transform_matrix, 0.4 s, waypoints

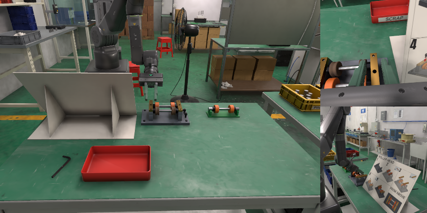R 490 226 107, 79 -9 -61, -11 -99 0, 30. Base. Camera 1335 141 504, -88 13 -46, 14 99 2
matrix: 0.608 -0.111 0.786 0.490 -0.066 -0.994 -0.090 0.226 0.791 0.003 -0.612 0.107; gripper: 0.030
base: 0.000 0.000 0.000

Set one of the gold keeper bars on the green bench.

matrix: 0.608 -0.105 0.787 0.490 -0.065 -0.994 -0.083 0.226 0.791 -0.001 -0.611 0.080
